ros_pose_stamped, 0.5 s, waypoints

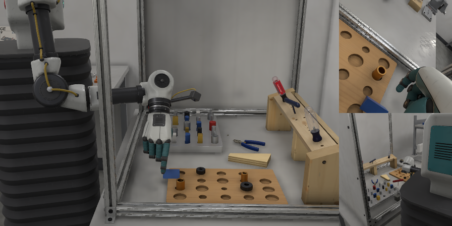R 319 -461 838, 0 0 -100, -25 -97 0, 54, tips 15 -3 125, 15 88 123, 6 44 74, -10 40 66, -21 39 60. Base. Camera 123 -1431 1315, 20 93 -32, 98 -22 -1
pose: {position: {x: 0.3191, y: -0.4611, z: 0.8377}, orientation: {x: 0.992, y: -0.128, z: -0.001, w: 0.000}}
gripper: {position: 0.0537}
thumb: {thumb_x: 0.0149, thumb_y: -0.0027, thumb_z: 0.1246}
index: {index_x: 0.0148, index_y: 0.0884, index_z: 0.1225}
middle: {middle_x: 0.0062, middle_y: 0.0436, middle_z: 0.0741}
ring: {ring_x: -0.0098, ring_y: 0.0401, ring_z: 0.0661}
little: {little_x: -0.0210, little_y: 0.0388, little_z: 0.0598}
base: {forward: 0.0000, left: 0.0000, turn_left: 0.000}

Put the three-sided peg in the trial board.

pose: {position: {x: 0.3185, y: -0.4608, z: 0.8194}, orientation: {x: 0.992, y: -0.128, z: -0.001, w: 0.000}}
gripper: {position: 0.0273}
thumb: {thumb_x: 0.0161, thumb_y: 0.0170, thumb_z: 0.1061}
index: {index_x: 0.0167, index_y: 0.0750, index_z: 0.1071}
middle: {middle_x: 0.0062, middle_y: 0.0433, middle_z: 0.0739}
little: {little_x: -0.0208, little_y: 0.0388, little_z: 0.0598}
base: {forward: 0.0000, left: 0.0001, turn_left: 0.000}
